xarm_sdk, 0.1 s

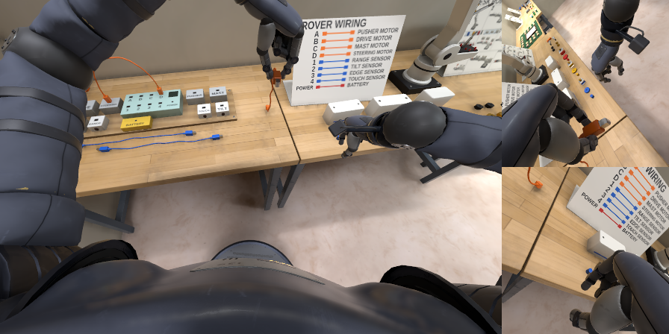R 440 -234 898, 0 -8 -100, 100 0 0, 17, tips 15 24 125, 15 69 126, 6 43 74, -10 40 66, -21 39 60. L 484 -20 1080, 0 0 -100, -12 99 0, 3, tips 15 -35 124, 16 -60 125, 6 -45 62, -10 -42 56, -22 -42 51. Base. Camera 117 5 1297, 51 4 -86, 8 -100 0
right.set_servo_cartesian([440.0, -233.6, 897.8, 179.7, 4.8, 90.2])
right.set_gripper_position(154)
right.move_thumb(15.4, 24.0, 124.5)
right.move_index(15.4, 69.4, 125.6)
right.move_middle(6.4, 43.4, 74.2)
right.move_ring(-9.6, 39.8, 66.4)
right.move_little(-21.3, 39.5, 59.7)
left.set_servo_cartesian([484.1, -20.3, 1079.8, -179.9, 0.1, -173.2])
left.set_gripper_position(25)
left.move_thumb(15.3, -34.5, 124.0)
left.move_index(16.2, -59.9, 125.1)
left.move_middle(6.2, -44.7, 62.4)
left.move_ring(-10.3, -42.1, 56.1)
left.move_little(-22.1, -42.1, 50.7)
base.move(0.0, 0.0, 0.0)

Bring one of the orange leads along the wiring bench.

right.set_servo_cartesian([440.2, -233.2, 898.1, 179.7, 4.8, 90.2])
right.move_thumb(15.5, 23.9, 124.5)
right.move_index(15.3, 69.5, 125.6)
right.move_middle(6.4, 43.4, 74.3)
right.move_ring(-9.7, 39.8, 66.5)
right.move_little(-20.7, 39.5, 59.0)
left.set_servo_cartesian([473.1, 29.0, 1097.7, -180.4, -0.4, -179.6])
left.set_gripper_position(5)
left.move_thumb(17.2, -50.2, 118.9)
left.move_index(18.5, -44.1, 119.1)
left.move_middle(6.1, -44.7, 62.3)
left.move_ring(-10.6, -42.3, 56.0)
left.move_little(-21.7, -42.1, 50.6)
